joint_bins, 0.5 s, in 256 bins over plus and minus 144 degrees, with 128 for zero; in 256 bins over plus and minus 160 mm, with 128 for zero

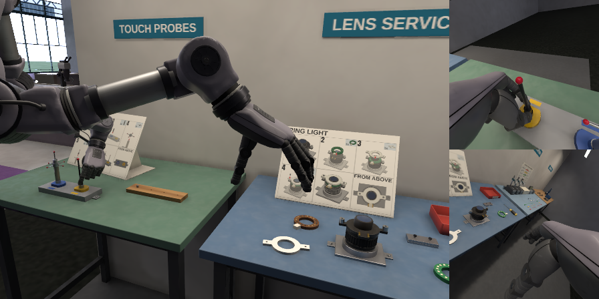R joints 18 18 88 4 -68 25, 585 -427 1204, 7 3 -100, 91 -41 5, 96, tips 15 -12 123, 26 105 124, 5 106 125, -16 106 122, -40 102 103. L joints -10 23 75 56 -88 -88, 184 355 941, -41 5 -91, -12 99 11, 3, tips 14 -33 124, 21 -58 125, 5 -45 63, -12 -43 56, -28 -39 51. Torso joints 799. Base. Camera 348 -873 1399, 31 91 -28, 95 -32 2

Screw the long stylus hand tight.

128 128 128 128 128 128 255 128 128 128 128 128 128 128 128 128 128 128 128 128 128 128 129 128 128 127 127 127 8 126 139 130 129 118 132 128 128 128 128 128 128 128 128 128 128 128 128 128
